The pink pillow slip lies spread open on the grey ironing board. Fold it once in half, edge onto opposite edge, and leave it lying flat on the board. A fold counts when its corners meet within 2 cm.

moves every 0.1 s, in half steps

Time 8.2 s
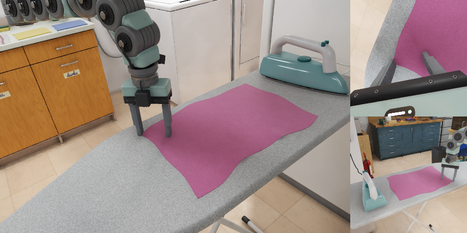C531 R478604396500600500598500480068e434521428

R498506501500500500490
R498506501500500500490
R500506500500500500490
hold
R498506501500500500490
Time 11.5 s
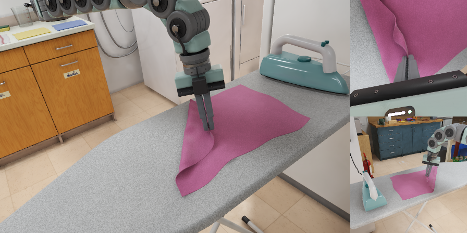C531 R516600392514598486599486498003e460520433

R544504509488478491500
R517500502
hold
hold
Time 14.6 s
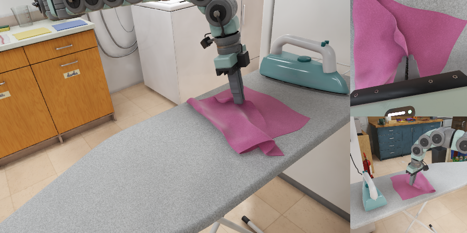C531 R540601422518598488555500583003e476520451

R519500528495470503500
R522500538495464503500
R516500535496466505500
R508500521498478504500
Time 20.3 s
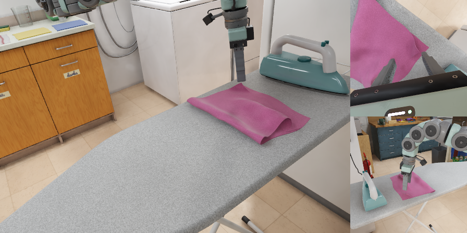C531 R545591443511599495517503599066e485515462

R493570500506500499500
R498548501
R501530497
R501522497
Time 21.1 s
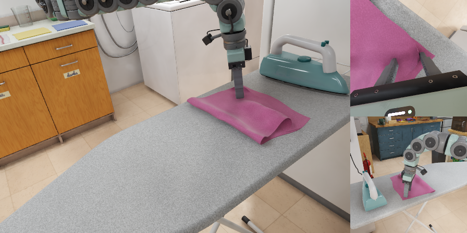C531 R544604442511599498517500599056e484523461

R499502494500500500490
R497502488500500500490
R497502483500500500490
R496502481
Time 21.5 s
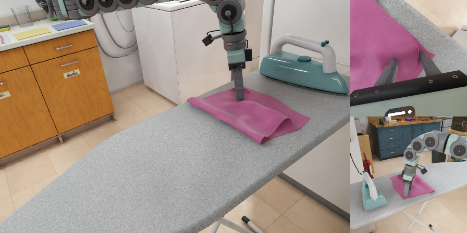C531 R544604440511599498517500599055e484523460

hold
R498502497500500500490
R498502501500500500490
R498502501500500500490
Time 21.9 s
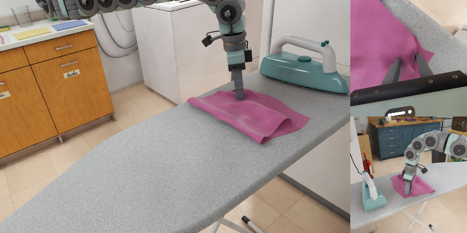C531 R543604439511599498517500599032e484523459

R499502503501498502490
hold
R501502502500500500500
R500502500500502500529
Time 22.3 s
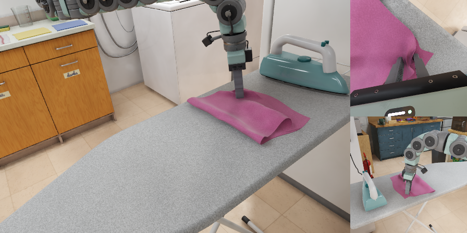C531 R543604439511599498516500599027e484523459

hold
R500502500500500500500
hold
hold
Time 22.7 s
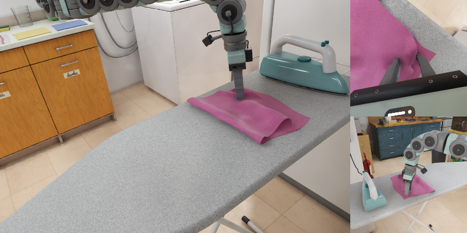C531 R544604439511599498516500599047e484523460

hold
hold
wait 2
R499502503
R500502507
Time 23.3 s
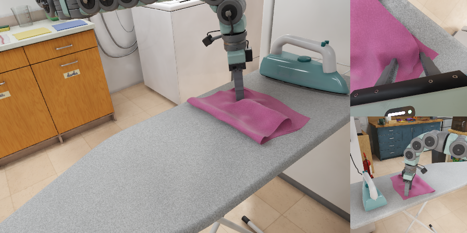C531 R544604439511599498516500599056e484523460

R502502511
R502502515
R502502515
R502502511
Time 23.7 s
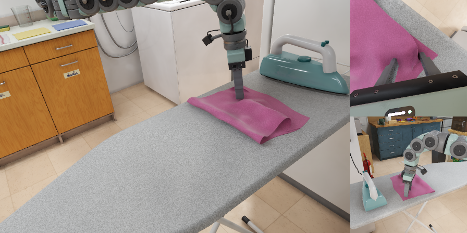C531 R544604442511599498516501599056e484523461

R501502506
hold
hold
R501472502500500500464
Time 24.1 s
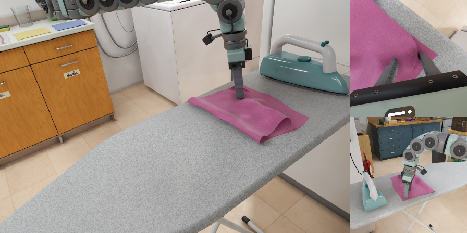C531 R544604442511599498516500599056e484523461

R501442502
R502428496
R499438498
R498464501
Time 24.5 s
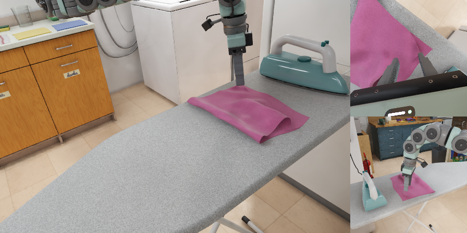C531 R544592442511599498516501599044e483516461

R501486502
R501500502
hold
hold
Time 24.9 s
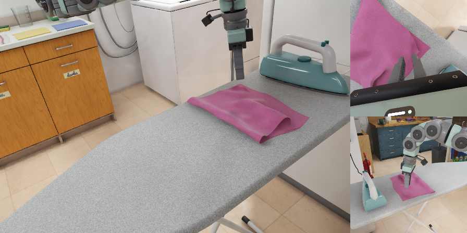C531 R544590443511599498516500599020e484515461

hold
hold
B504499500
B515497500
B529494500
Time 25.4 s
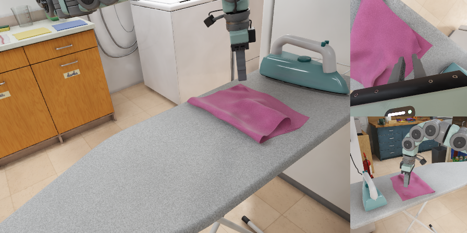C531 R546590439511599498516501599020e485515459

B543490500
B552488500
B555488501
B553489501
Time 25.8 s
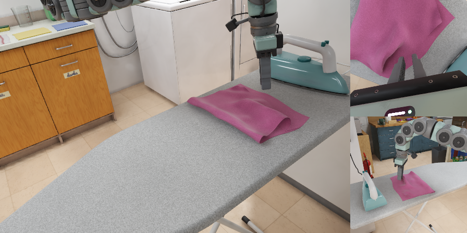C531 R560590421511599498516501599020e498515441

B546490500
B534492500
B519495500
hold
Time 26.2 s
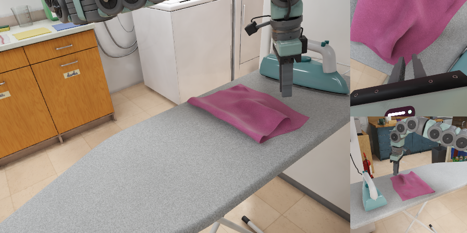C531 R568590410511599498516500599020e507515428

hold
hold
hold
hold
hold
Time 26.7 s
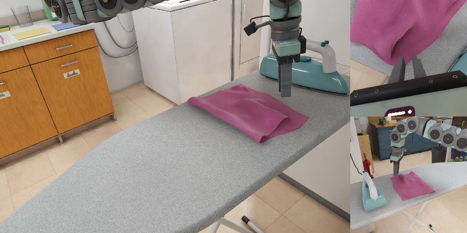C531 R567590410511599498516500599020e507515429

R495504499499492503480
R490510494498484504500
R487512494497480506500
R487512494497480506500
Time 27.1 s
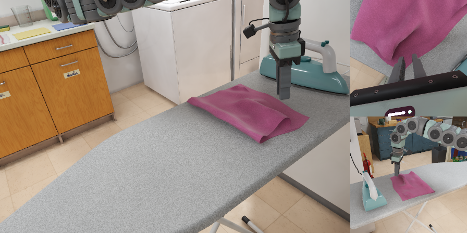C531 R565592409508600497507502600020e507515428

R488512495499480505500
R485514495499480505500
R485514495500480504500
R485514495500480504500
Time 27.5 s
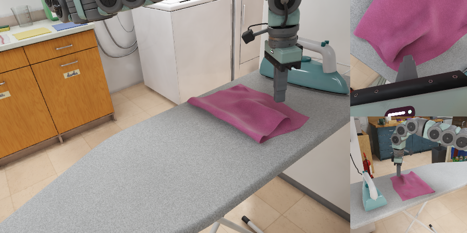C531 R563594408505600498492503600000e507515428

R484522493500472504500
R485528495501468506500
R487532494501476506500
R491532496502488503500
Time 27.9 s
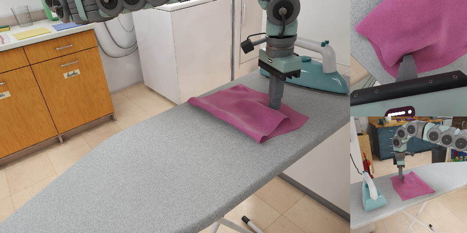C531 R560600407502600499474501596000e508518427

R493530495
R496522498
R499512498
hold
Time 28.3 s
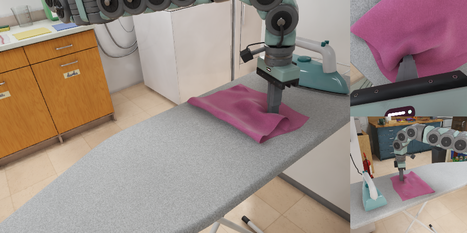C531 R559604406501600500472501596000e508521426

hold
R510502510499488498500
R522502522498476497500
R530500529497470495500
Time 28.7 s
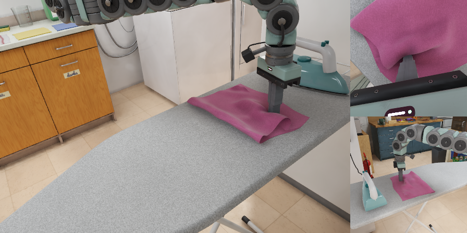C531 R561604408502600499464502593000e509521428

R531500530496470493500
R531500530496470493500
R529500527496472493500
R520500518497482495500
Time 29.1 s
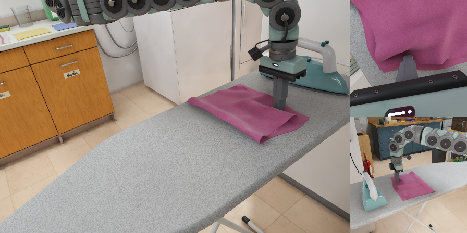C531 R567604414506600497446506584000e510522432

R509502508499492498500
hold
hold
hold
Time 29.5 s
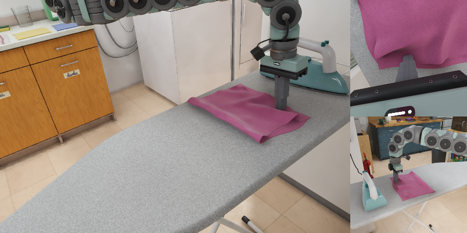C531 R568604415507600497443506582000e511522433

R507502505498494497500
R515500510497490495500
hold
R506498503
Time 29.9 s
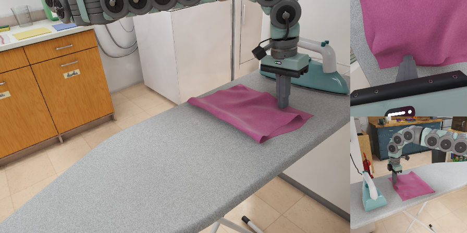C531 R570604416509600496439509579000e511522434

R502482499
R498464504501500502500
R480448516505500509500
R460446535508502518500
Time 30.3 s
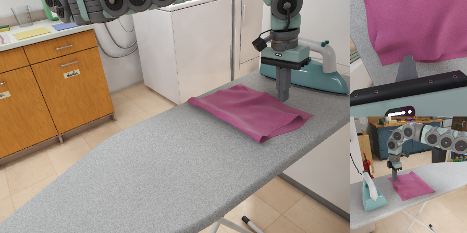C531 R568597418507600497439507579000e510518434

R451462542
R453482543504502507500
R450496541
R451496551503502505500e458508508
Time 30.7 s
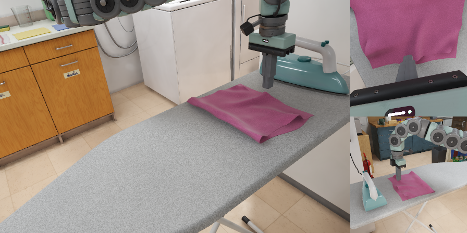C531 R559591426501600499440502580000e504517435

R436506560506504510500
R432520562507504517500e470500513
R440538556509504520500
R458542538508504521500
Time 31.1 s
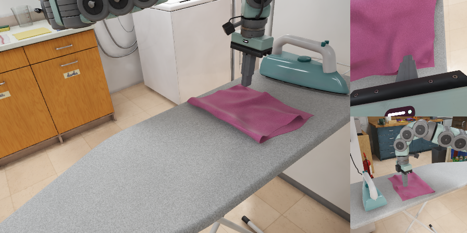C531 R546595437492600502442493581000e498518438

R476544526506502515500
R486538512
R495528503
R500518500
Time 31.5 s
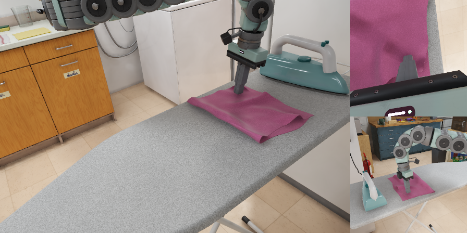C531 R543603441485599505444487582000e500522439

Re507476500
hold
Re507474500
R500504500e507474500
Re507474500
Re507474500
Re508474502
R504502511
R507502524
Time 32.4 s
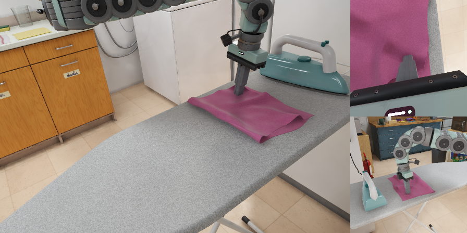C531 R543604441485599505444488582000e500522439

R507502533499500503500
R507502533
R507502524e512472516
R502502511e506472506
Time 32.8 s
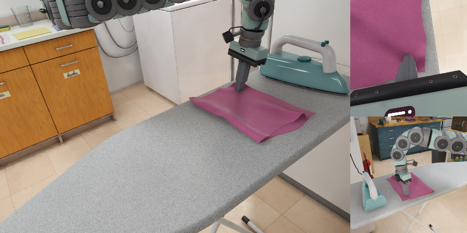C531 R545604447485599505444487582000e502520443

Re498488501
hold
hold
hold
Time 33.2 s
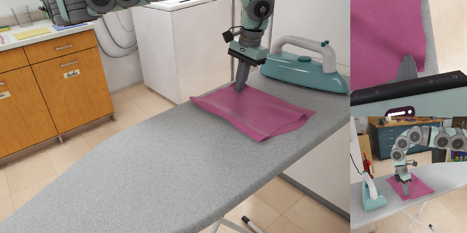C531 R544604447485599505444487582000e502518443

R499484503
R501466497499500498500
R513452471498500492500
R521452441496500486500
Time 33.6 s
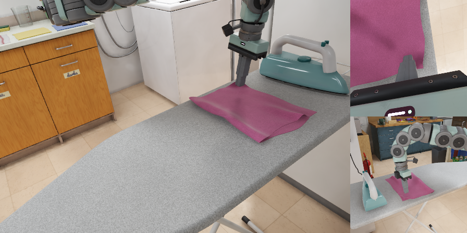C531 R545598445487599504444490582000e501516442

R530462416495500480500
R534476404495500480500
R538488397496500486500
R540496398
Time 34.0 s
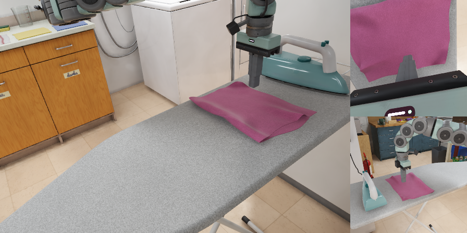C531 R552592426499600501443499582000e499512432

R537504412
R531508426496500498500
R527514431495500496500
R526526429491500489500
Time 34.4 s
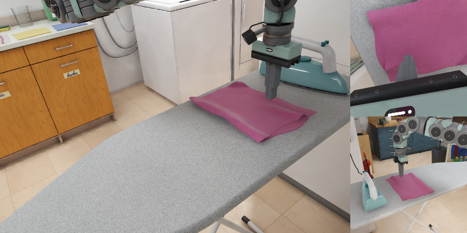C531 R559593409501600501443500582000e507513427

R528536428486500480500
R523538443486500480500
R515538470
R508532491496500493500e491530496
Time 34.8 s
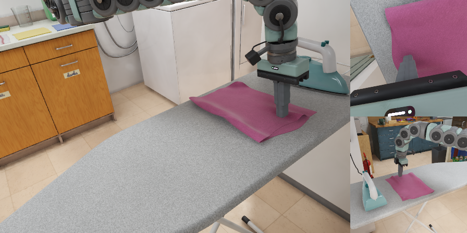C531 R563601398511599494443511582000e504519423

R504526495e493526500
R501516497
hold
hold
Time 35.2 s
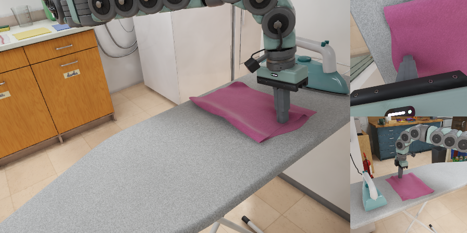C531 R563604398512599493444513582000e503522423

R489502497502506503500
R476502495506514506500
R471502494507516508500
R471502494507516508500
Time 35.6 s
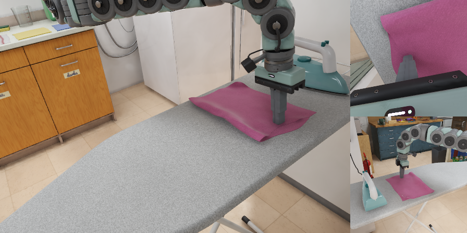C531 R560604397509600495450508586000e503521421

R480502498504510507500
hold
hold
hold
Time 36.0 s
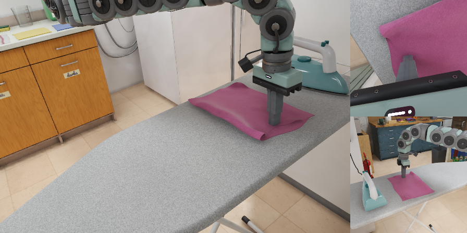C531 R557604396506600497453506588000e503521421

R485502502503504505500
R473502502506508510500
R477502500
R490502499502504503500
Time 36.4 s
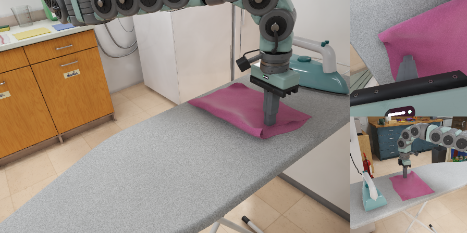C531 R554604396501600499456501590000e504520420

R496502500
hold
hold
hold
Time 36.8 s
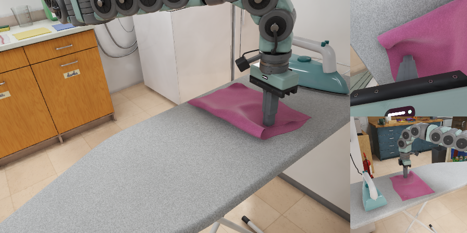C531 R553604396501600499457501590000e504520420

R499480503500500500540
R499458505500502500540
R497444527500510500540
R489448557503520501540
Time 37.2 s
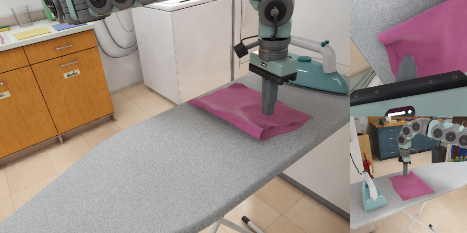C531 R553596400501600499462501592000e502515421

R484456581503528501540
R483468591503534501540
R482486596503536501540
R483492595503534501536e477520536
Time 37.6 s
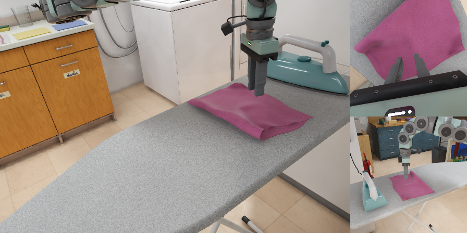C531 R549590419501600499484501599034e495510427

R486496580503530505500
R489502564505524509500
R494504550506520510500
R491506549506518510500
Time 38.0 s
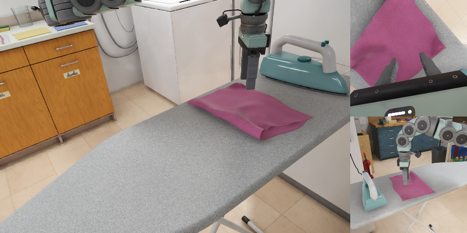C531 R547591432495600502501499600056e495513434

R489512557505520513500
R488522567502522515500
R491530556499520514500
R494534534496512509500
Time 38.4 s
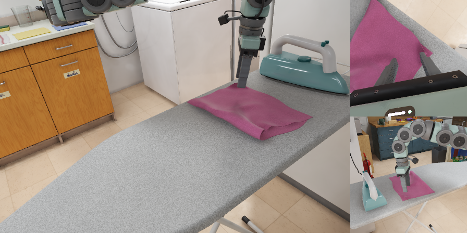C531 R544595443486599503515499599056e500515440

R499538514
R499540505
R498534501
R499524498
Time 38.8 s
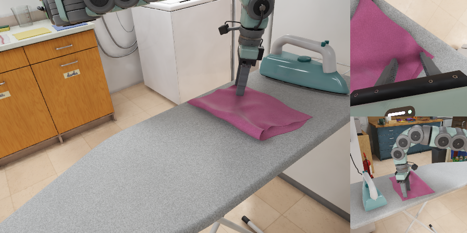C531 R544603444485599503516500599056e502518442

R502514499
hold
hold
hold
R500502493500502500490
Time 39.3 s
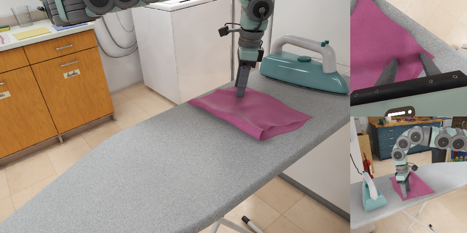C531 R544604444485599503516499599056e502519442

R498502489500502500490
R498502485497500499490
R498502485497500499500
R497502488
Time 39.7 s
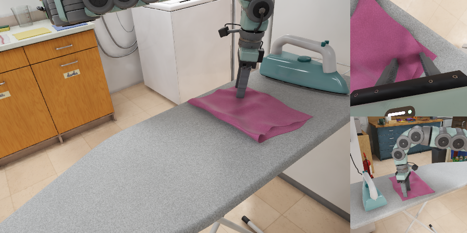C531 R544604442485599503516500599050e501519441

R499502494500500500490
R499502498500500500490
R500502500500500500490
R500502500498500501496
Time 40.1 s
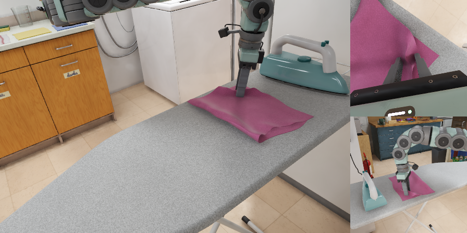C531 R544604442485599503517499599031e501519440

R500502500498500501503
hold
hold
hold
hold
